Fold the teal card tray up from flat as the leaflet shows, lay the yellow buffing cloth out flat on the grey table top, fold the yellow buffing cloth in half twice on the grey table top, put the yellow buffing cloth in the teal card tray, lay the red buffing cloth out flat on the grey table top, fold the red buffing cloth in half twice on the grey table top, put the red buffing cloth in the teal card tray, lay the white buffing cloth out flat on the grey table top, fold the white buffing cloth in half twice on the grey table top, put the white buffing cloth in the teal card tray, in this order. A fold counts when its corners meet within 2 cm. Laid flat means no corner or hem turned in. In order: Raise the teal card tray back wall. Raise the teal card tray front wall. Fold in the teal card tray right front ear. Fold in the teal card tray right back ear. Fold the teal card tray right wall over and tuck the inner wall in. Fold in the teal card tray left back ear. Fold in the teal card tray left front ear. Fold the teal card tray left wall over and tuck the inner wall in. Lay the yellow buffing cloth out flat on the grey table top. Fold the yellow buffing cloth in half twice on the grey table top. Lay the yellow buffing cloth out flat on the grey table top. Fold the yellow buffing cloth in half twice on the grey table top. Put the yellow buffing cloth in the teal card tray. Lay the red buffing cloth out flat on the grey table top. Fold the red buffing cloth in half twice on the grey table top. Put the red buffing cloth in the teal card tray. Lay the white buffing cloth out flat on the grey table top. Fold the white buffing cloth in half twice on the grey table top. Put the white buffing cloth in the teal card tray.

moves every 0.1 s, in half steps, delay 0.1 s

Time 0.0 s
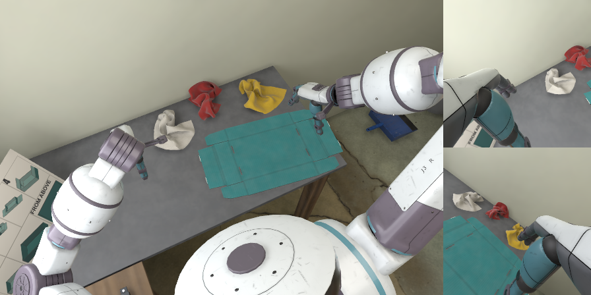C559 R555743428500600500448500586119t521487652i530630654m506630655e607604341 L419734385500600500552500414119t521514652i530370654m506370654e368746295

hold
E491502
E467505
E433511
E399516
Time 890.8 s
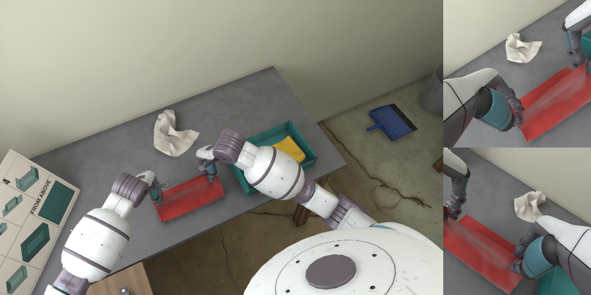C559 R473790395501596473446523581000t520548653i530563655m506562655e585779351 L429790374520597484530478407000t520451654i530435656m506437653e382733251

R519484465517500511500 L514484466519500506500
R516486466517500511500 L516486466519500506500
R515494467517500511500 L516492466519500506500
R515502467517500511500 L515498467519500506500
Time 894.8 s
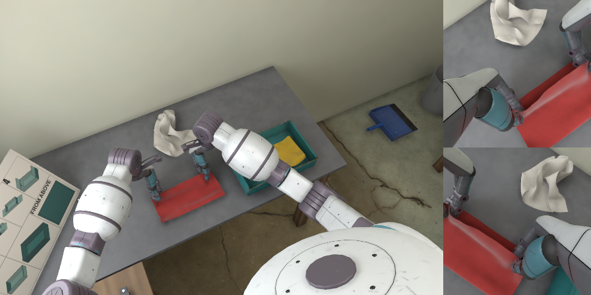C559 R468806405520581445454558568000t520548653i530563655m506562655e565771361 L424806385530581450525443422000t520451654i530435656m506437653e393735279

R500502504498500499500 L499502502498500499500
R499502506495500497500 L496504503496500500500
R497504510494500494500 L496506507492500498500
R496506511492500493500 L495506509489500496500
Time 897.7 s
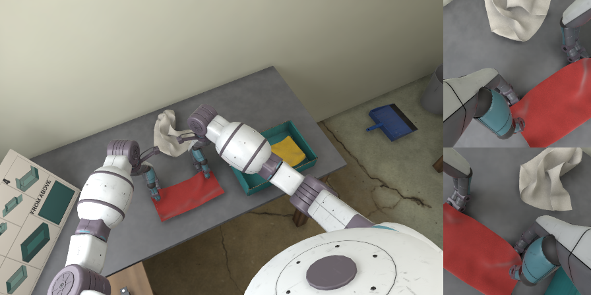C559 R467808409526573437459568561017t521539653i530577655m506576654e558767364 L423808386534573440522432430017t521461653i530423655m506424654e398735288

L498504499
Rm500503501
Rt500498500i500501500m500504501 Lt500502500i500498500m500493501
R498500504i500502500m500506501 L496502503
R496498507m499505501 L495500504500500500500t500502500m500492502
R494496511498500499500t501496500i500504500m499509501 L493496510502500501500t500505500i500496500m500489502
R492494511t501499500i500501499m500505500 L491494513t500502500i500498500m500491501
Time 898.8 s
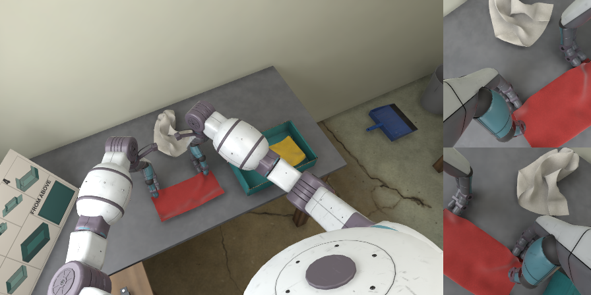C559 R465806413526574437459567562031t521534653i530583654m506587655e555764367 L421806390532575442523434428033t521467653i530417655m506411655e399733290

R492492514509500505500t500494500i500505500m500501500 L491490516510500503500t501505500i500495500m500495500
R495486509512500507500t500498500i500502500m500499500 L494486511511500506500i500497500m500501500
R499480502515500506500t500495500i500504500m500503500 L498480504513500509500t500504501i500496500e479488480
R500476500518500505500t500498500i500502500m500501500 L503476499515500510500t500503500
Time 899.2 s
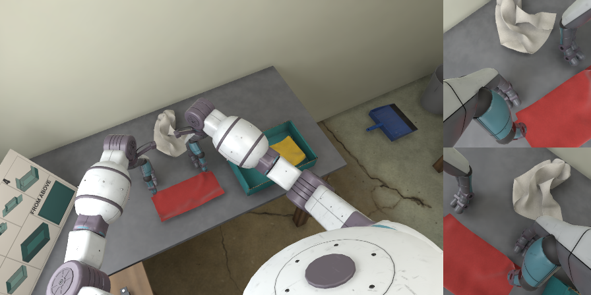C559 R463805416523578442457562565038t521529653i530587654m506588655e555764367 L419804394531579446525439425042t521472653i530412655m505406655e398733289

R501476498518500505500t500496500i500504500m500503500 L501474498517500511500i500498500
R500478496518500505500t500498500i500502500 L501478498515500510500
R499480497513500505500t500497500i500502500m500502500 L501480498512500507500t500502500i500499500
R501486498510498503500 L503486499509500505500i500499500
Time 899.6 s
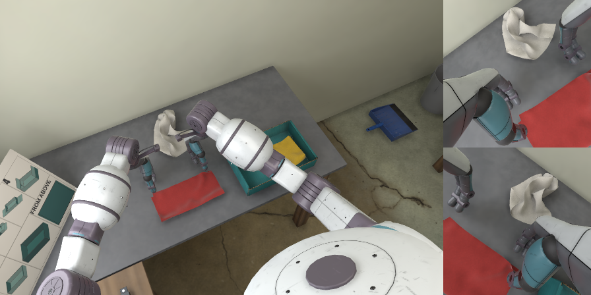C559 R463800416520586453455551573045t521526653i530591654m506590655e560766366 L419799394524586456529450418045t521474653i530409655m505409655e393731284

Rm500501500
R500500500502500501500
hold
L500500500
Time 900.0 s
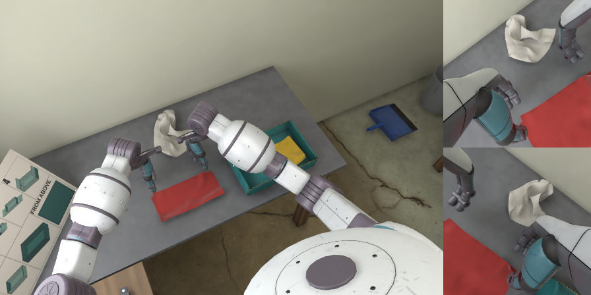C559 R463798416519588457453547575047t521524653i530591654m506592655e562767366 L419798394522589459530454416047t521476653i530408655m505409655e392731281

hold
L503502495502500501500
L505506491503500504500
L510512485504498505500
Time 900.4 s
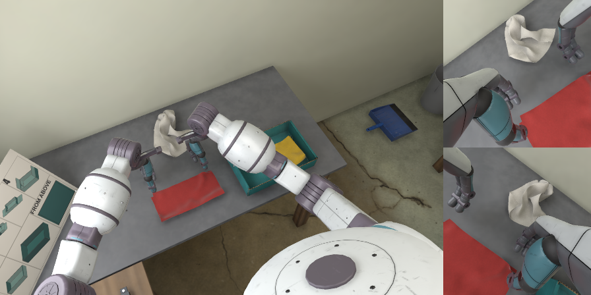C559 R463798416519588457453547575047t521524653i530591654m506592655e562767366 L419798393521589460531455416047t521476653i530408655m505409655e392731281

L512512482506498506500
L514516478505498507500
L513516480505498507500
L512516482506498506500
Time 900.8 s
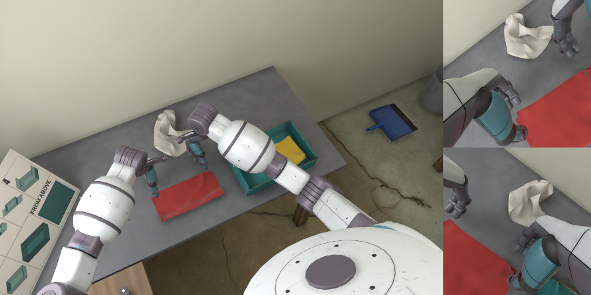C559 R463798416519588457453547575047t521524653i530591654m506592655e562767366 L422801390518591464534460415047t521476653i530408655m505409655e390733277

L511516483506498506500
L510520485504498505500
L508524486503498504500
L506520489503498504500e497504489
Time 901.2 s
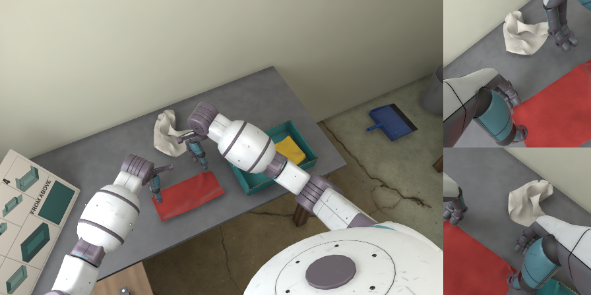C559 R463798416519588457453547575047t521524653i530591654m506592655e562767366 L424806386514594468537465414047t521476653i530408655m505409655e390736271

L505516491
L503508495502500501500
hold
hold
